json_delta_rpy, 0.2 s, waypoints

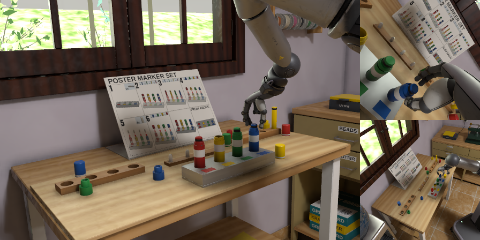R 237 -481 129, 0 -3 -100, 59 -80 3, 35, tips 13 15 105, 20 63 105, 5 63 105, -8 34 55. Base. Camera 444 533 365, 2 -98 -21, -100 -1 -4

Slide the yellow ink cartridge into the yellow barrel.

{"arm": {"position": {"x": 0.7, "y": 0.3, "z": 5.2}, "thumb": {"thumb_x": 0.1, "thumb_y": 0.2, "thumb_z": 0.0}, "index": {"index_x": 0.0, "index_y": 0.1, "index_z": 0.0}, "middle": {"middle_x": -0.5, "middle_y": -0.1, "middle_z": -0.1}, "ring": {"ring_x": 0.0, "ring_y": -0.1, "ring_z": -0.5}}, "base": {"forward": 0.1, "left": 0.1, "turn_left": 0.0}}
